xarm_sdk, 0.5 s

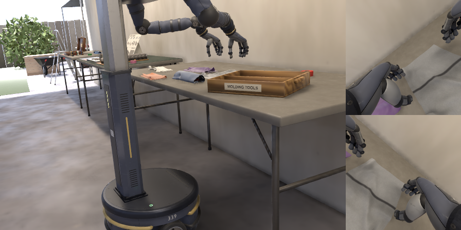R 553 -85 921, -1 7 -100, 100 8 -1, 57, tips 15 11 124, 21 82 125, 4 82 125, -12 83 122, -28 85 110. L 554 121 922, -1 -7 -100, -100 9 0, 56, tips 15 -11 124, 21 -82 125, 4 -83 125, -13 -83 121, -28 -86 110. Base. Camera -614 -1568 1086, 44 86 -25, 88 -47 -8
right.set_servo_cartesian([552.9, -85.2, 921.1, -179.7, -3.8, 94.8])
right.set_gripper_position(501)
right.move_thumb(15.0, 10.8, 124.3)
right.move_index(21.2, 82.3, 125.3)
right.move_middle(4.0, 82.3, 125.0)
right.move_ring(-12.3, 82.9, 121.7)
right.move_little(-27.7, 85.2, 109.5)
left.set_servo_cartesian([554.3, 120.9, 922.5, -180.0, -3.9, -95.4])
left.set_gripper_position(500)
left.move_thumb(14.7, -11.0, 124.3)
left.move_index(21.0, -82.2, 125.4)
left.move_middle(3.9, -82.7, 125.2)
left.move_ring(-12.7, -82.9, 121.4)
left.move_little(-27.7, -85.5, 109.7)
base.move(0.0, 0.0, 0.0)

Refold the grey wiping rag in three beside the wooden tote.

right.set_servo_cartesian([552.8, -84.6, 870.4, -179.7, -3.9, 95.0])
right.set_gripper_position(504)
right.move_thumb(15.0, 10.9, 124.3)
right.move_index(21.2, 82.0, 125.3)
right.move_middle(4.0, 82.5, 125.0)
right.move_ring(-12.3, 82.4, 121.7)
right.move_little(-27.5, 84.6, 109.5)
left.set_servo_cartesian([554.1, 121.5, 871.6, -180.0, -3.9, -95.4])
left.set_gripper_position(503)
left.move_thumb(14.7, -11.5, 124.3)
left.move_index(21.0, -82.4, 125.4)
left.move_middle(3.9, -82.5, 125.3)
left.move_ring(-12.7, -82.5, 121.5)
left.move_little(-27.6, -85.5, 109.7)
